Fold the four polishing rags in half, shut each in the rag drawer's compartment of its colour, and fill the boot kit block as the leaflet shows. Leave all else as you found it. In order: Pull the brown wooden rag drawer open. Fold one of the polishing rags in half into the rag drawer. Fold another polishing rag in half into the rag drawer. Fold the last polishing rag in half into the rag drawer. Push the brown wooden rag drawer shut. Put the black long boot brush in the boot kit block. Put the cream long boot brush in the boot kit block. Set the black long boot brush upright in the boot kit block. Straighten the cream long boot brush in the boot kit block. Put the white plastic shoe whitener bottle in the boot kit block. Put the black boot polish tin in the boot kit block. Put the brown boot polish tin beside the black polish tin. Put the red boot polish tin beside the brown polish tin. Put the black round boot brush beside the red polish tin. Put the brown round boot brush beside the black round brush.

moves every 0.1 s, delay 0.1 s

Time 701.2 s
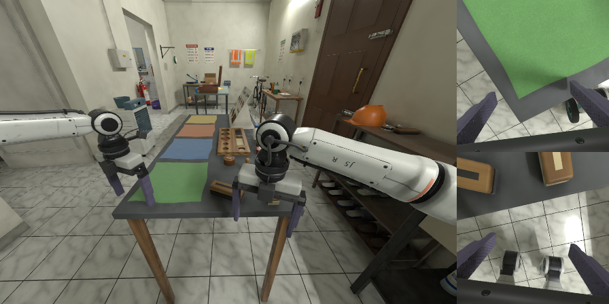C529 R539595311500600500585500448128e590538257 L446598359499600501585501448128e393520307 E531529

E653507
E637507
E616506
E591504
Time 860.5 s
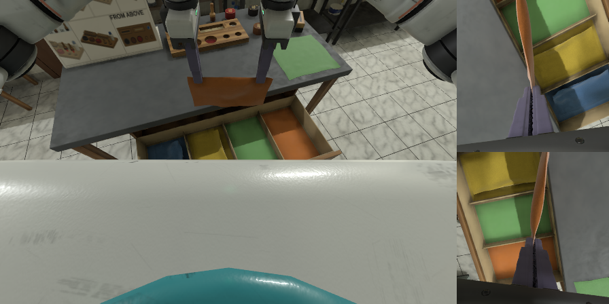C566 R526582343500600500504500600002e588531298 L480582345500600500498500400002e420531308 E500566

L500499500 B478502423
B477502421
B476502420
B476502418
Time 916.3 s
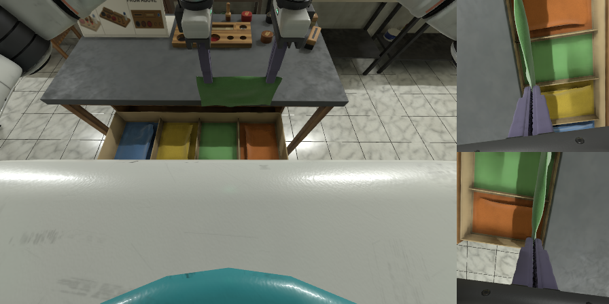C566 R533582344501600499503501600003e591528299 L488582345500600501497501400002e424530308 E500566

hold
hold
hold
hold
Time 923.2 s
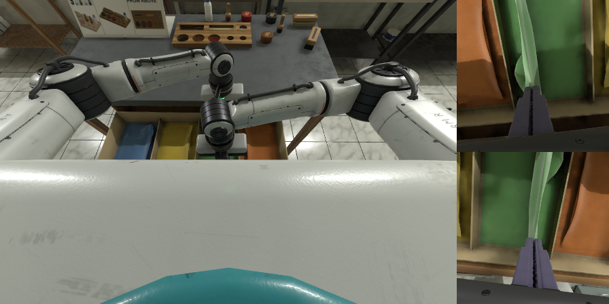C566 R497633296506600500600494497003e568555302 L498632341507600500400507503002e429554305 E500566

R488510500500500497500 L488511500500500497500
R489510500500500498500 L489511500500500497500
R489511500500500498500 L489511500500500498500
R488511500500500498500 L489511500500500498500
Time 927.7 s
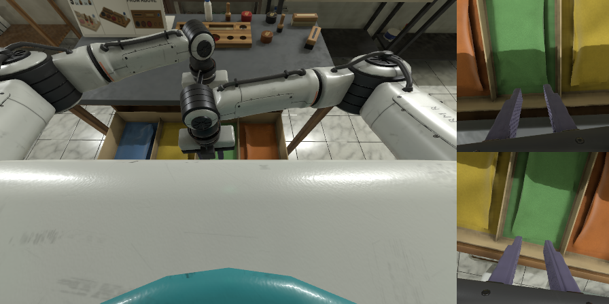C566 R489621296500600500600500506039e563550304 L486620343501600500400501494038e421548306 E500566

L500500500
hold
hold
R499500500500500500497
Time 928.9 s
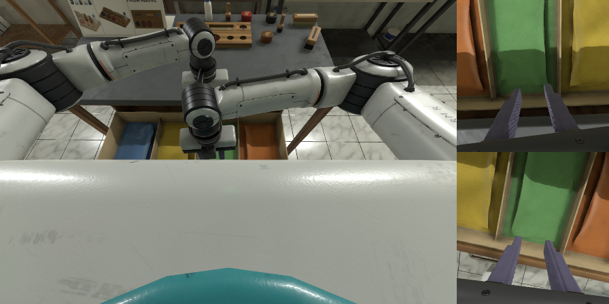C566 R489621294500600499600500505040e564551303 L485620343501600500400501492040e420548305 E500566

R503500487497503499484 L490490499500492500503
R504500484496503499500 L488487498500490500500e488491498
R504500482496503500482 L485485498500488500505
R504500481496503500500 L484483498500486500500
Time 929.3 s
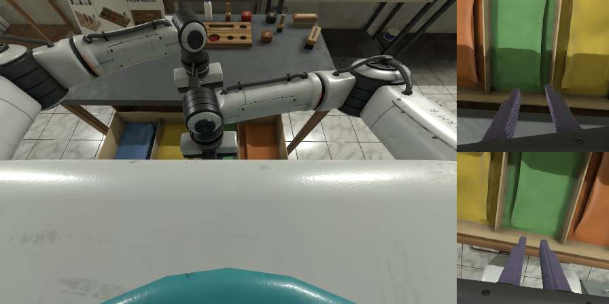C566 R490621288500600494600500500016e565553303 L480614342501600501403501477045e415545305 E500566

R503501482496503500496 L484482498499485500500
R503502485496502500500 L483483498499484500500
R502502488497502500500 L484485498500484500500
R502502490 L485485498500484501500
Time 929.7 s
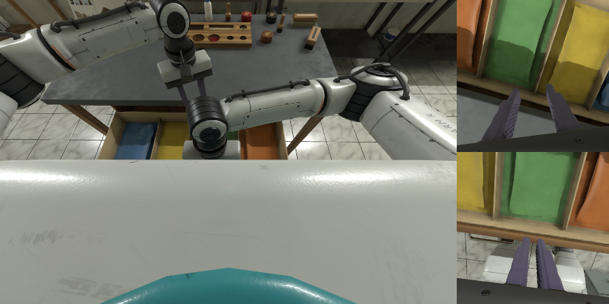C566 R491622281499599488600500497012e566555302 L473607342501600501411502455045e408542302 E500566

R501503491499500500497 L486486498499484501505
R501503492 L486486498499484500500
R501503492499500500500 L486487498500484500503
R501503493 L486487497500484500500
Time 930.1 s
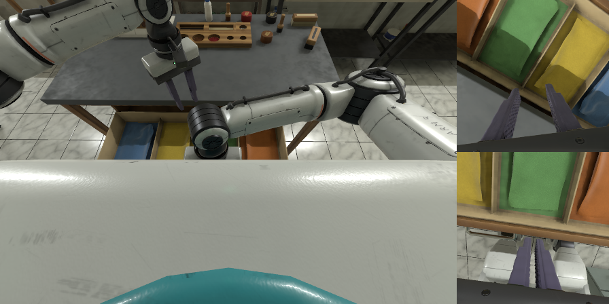C566 R492623277499599487600500496008e566557302 L466600341501600501425501434050e403540300 E500566

R501504493499500500500 L486486498500484500500
R501504493498500500500 L486485498500484500500
R501503493499500499492 L486486497499484500500
R501503493499500499500 L486487498499484500500e491491495
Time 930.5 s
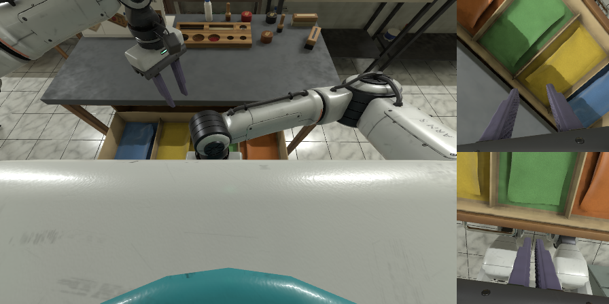C566 R492624274500599486600500496008e565558301 L460594340501600501444501417048e398537298 E500566

R501503493499500500500 L487487498500484500500
R501503495 L488487498500484500505
R501503496 L489488498499484499503
R501503496e500499500 L490489498499484499500
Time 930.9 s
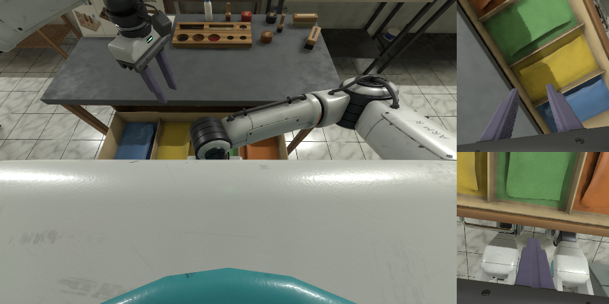C566 R492626271500599485600500496000e565559301 L455588339502600501466501406048e394534295 E500566

R500504497e500499500 L491490498500484499500
R500504498e500501500 L491491499500484498500
R500504499499500500500 L492492500500484498500
R500503500 L492493500500484498500
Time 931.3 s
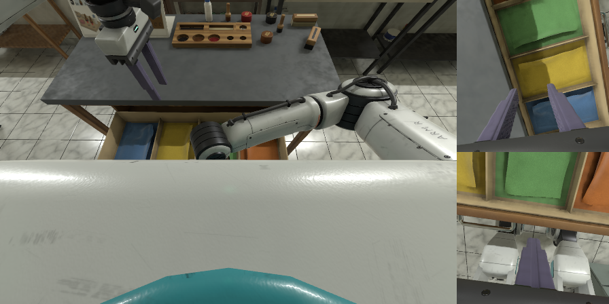C566 R492627270500599484600500496000e565560301 L451584339504600501491502400051e391533293 E500566

R500504500 L493492499500485498500
R500504499 L493492499500484498500
R500504500 L493492500500484497503
R500505500 L493493500500484497500
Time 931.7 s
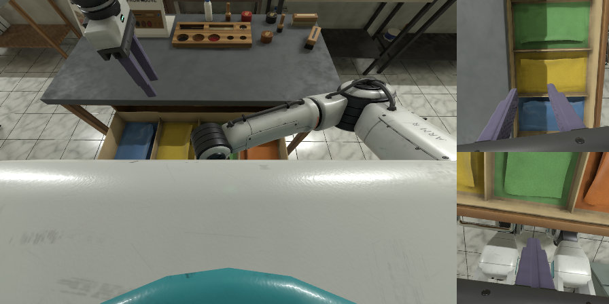C566 R492629270500599484600500496000e565560300 L448581339507600503515502401051e387532290 E500566

R500505500 L493493499500484498504
R500505500 L494493500500484498500
R500506500501500500500 L494493500501485497500
R500507499 L494494501501485497500
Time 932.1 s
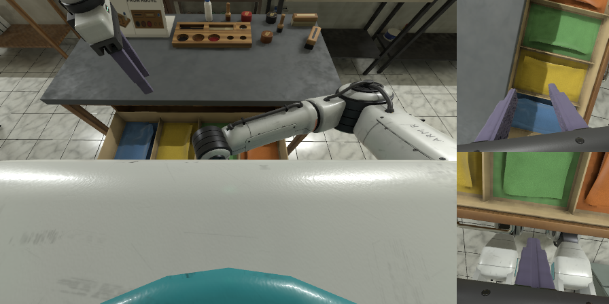C566 R492632270500599484600500496000e565562300 L445578339510599506539501408055e384532287 E500566

R500507499 L494494501501484498503e493495493
R500507500 L495494501501484498500
R500507500501500500500 L495494501502485497500
R500507500 L495495501502486497500
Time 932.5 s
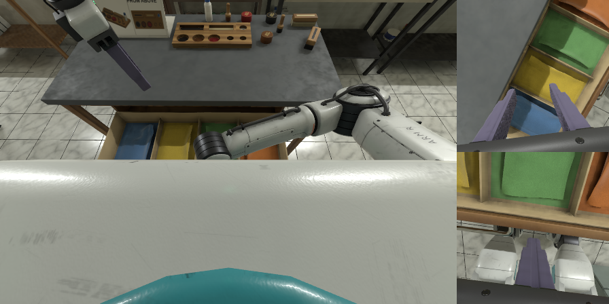C566 R492635270500599485600500496000e565563299 L443575339512599511560501420058e381531284 E500566

R500506500 L495495501502487498500
R501505500 L497496501501490499500
R500504500 L498497501501492499505
R500503500 L498498500500494499500
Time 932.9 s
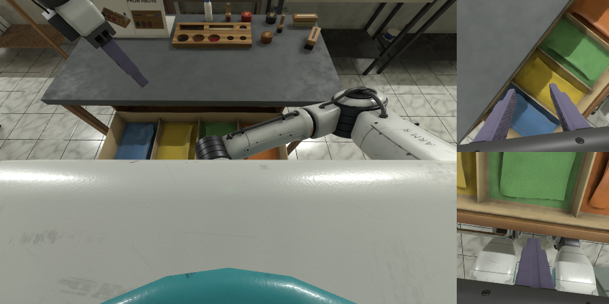C566 R492637270500599486600500496000e565564298 L441573340513598515572501431058e379531282 E500566

R500502500 L498499500500497499500
L499500500500499500497
L500500500
L501500500500500500500
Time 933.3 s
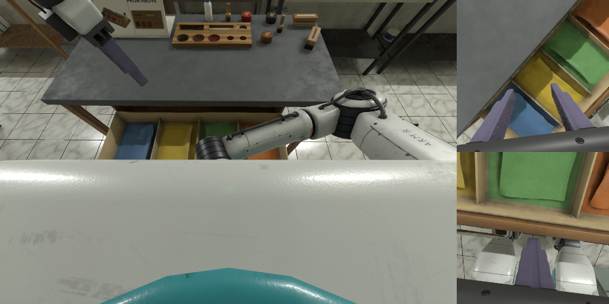C566 R493638270500599486600500496000e565565298 L441573340513598515574501433063e379531282 E500566

hold
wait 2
R499500502501500500500
R499500503
R500500505501500500500
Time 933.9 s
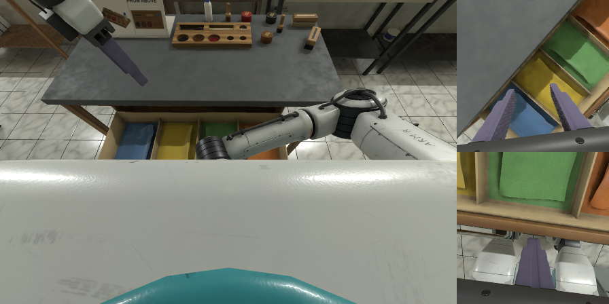C566 R492638271500599486600500496000e565564298 L441573340513598515574501433060e379531282 E500566

R500499507502500501500
R500499508502500501500
R500500507502500500500
R500500506
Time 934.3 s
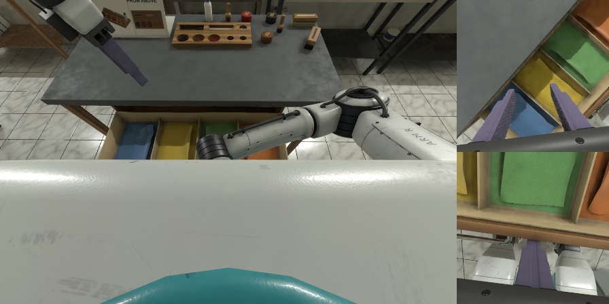C566 R492638274499599489600501496000e566564299 L441573340513598515574501433060e379531282 E500566

R499500505
R499500505501500500500
hold
hold
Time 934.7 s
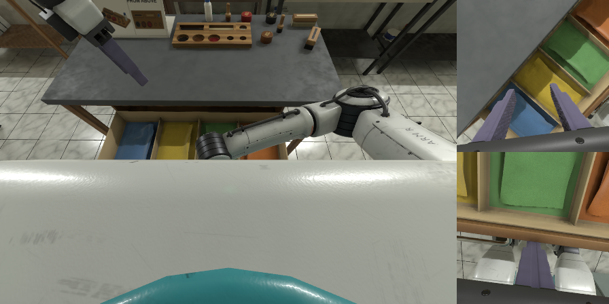C566 R492638275500599490600500497000e565563299 L441573340513598515574501433060e379531282 E500566

hold
R500500503
R500500506501500500500
R500500509502500500500
R499500512503500500500
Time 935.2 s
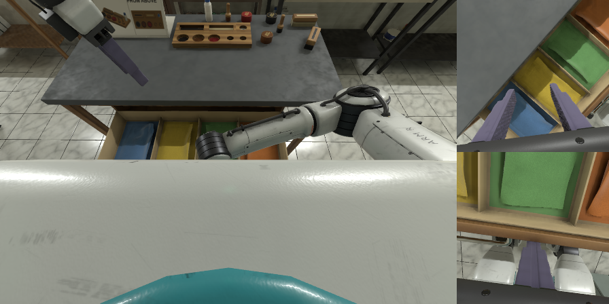C566 R492638276500600491600500497000e566563299 L441573340513598515574501433060e379531282 E500566

R499500515503500500500
R499500518504500501500
R499500521505500501500
R499500524505500500500
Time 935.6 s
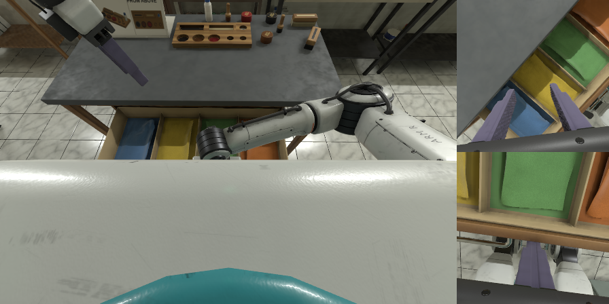C566 R492638283499600496600501497000e566562300 L441573340513598515574501433060e379531282 E500566

R499499527505500500500
R499499529506500500500e501491504
R500500529506500500500e500491504
R500500529506500500500e501493503
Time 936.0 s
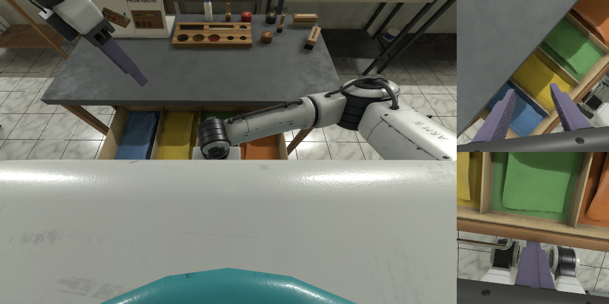C566 R493638293500600503600500497000e567559301 L441573340513598515574501433060e379531282 E500566

R500500529506500500500e501494502
R500500529507500500500e500495502
R500500529507500500500e500495502
R500500529506500500500
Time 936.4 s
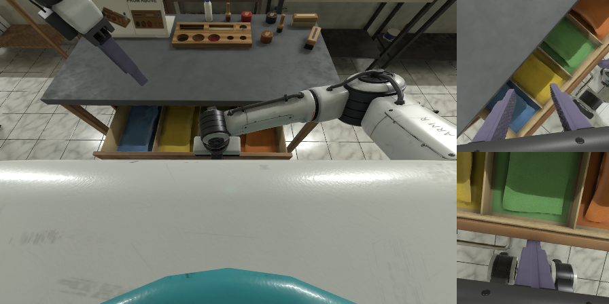C566 R493638305500599511600500497000e567556302 L441573340513598515574501433060e379531282 E500566

R500500529506500500500
R500500529507500500500
R500500529507500500500
R500500529506500500500
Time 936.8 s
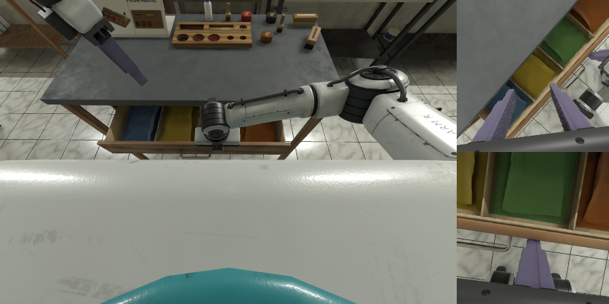C566 R494638316500598519600500497000e567555302 L441573340513598515574501433060e379531282 E500566

R499499529506500500500
R499499529507500500500e497495502
R499499529507500500500e497495502
R500500529506500500500e498497501
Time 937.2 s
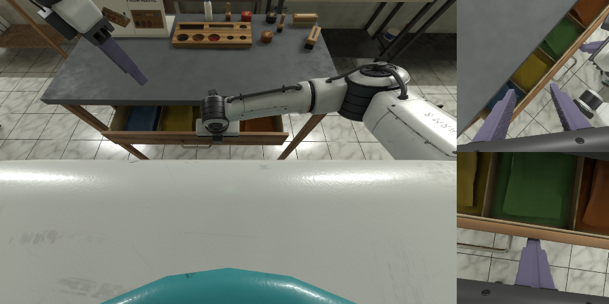C566 R494638328501596527600500497000e566554303 L441573340513598515574501433060e379530282 E500566

R500499529506500501500e498497501
R500499528506500500500
R500499527506500500500
R500499525506500500500
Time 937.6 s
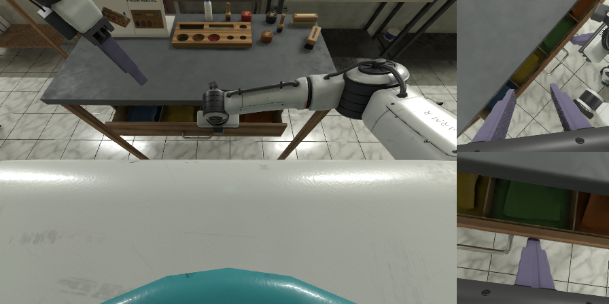C566 R494639339501594534600500497000e565553303 L441573340513598515574501433060e379530282 E500566

R500499522505500500500
R500500519505500500500
R500500516
R500500513503500500500
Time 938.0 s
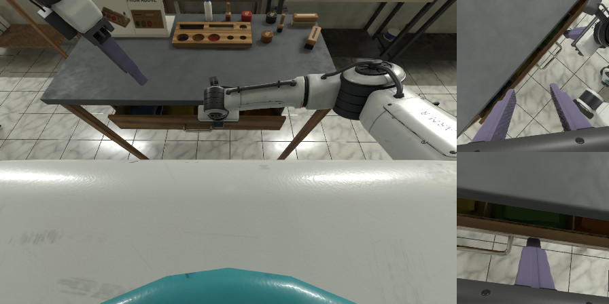C566 R494639347501592539600500497000e563554303 L441573340513598515574501433060e379531282 E500566

R500500509
R500500506
R500499504
hold
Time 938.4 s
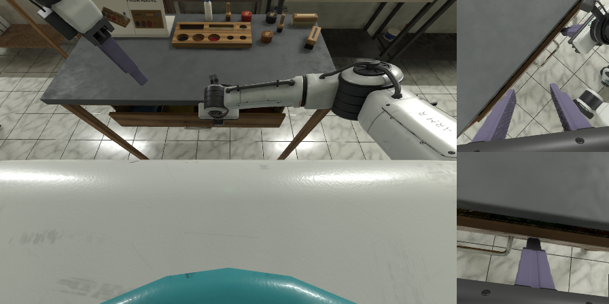C566 R494639349501591540600500497000e563554303 L441573340513598515574501433060e379531282 E500566

hold
R500500503502500500500
R501500505
R501500506
R502501507502501500500
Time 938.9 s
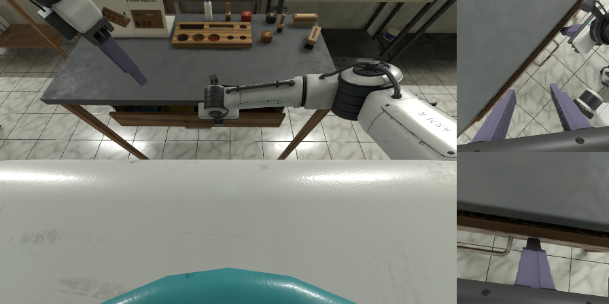C566 R494639350501591541600500497000e563554303 L441573340513598515574501433060e379531282 E500566

R502501507
R502501506502500500500
R502501506
R503501506501501500500
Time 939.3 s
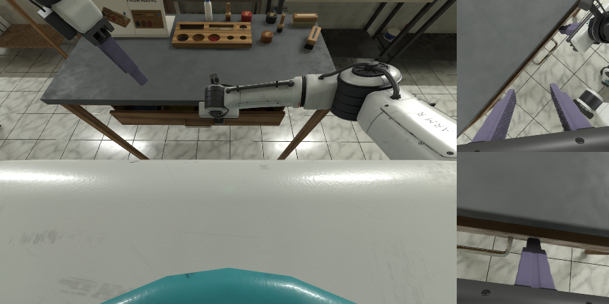C566 R495639352501590544600501497000e563554303 L441573340513598515574501433060e379531282 E500566

R503501506502501500500e499497501
R502501506
R501501507
R502501507501500500500
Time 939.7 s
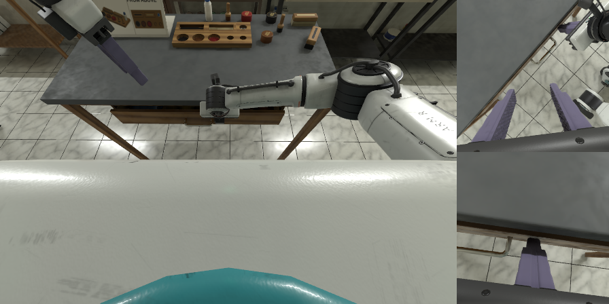C566 R495639354501589545600501497000e562553303 L441573340513598515574501433060e379531282 E500566

R502501506
R501501506501501499500
R501501506502501499500
R501501506
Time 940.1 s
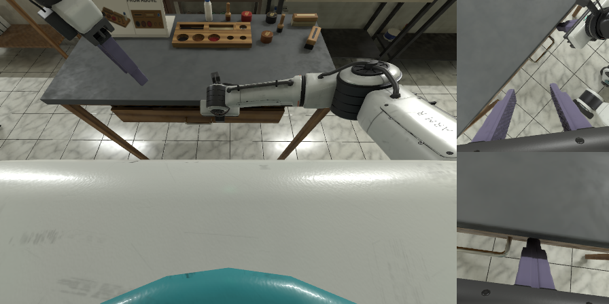C566 R495639356501589546600500496000e562554303 L441573340513598515574501433060e379531282 E500566

R501500508
R500500500500500500500
R500500500501500500500
hold
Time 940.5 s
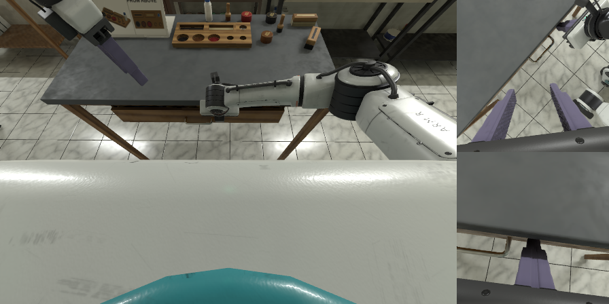C566 R495639355501589546600500496000e562554303 L441573340513598515574501433060e379531282 E500566

R500501501
hold
hold
R501500498501500500500
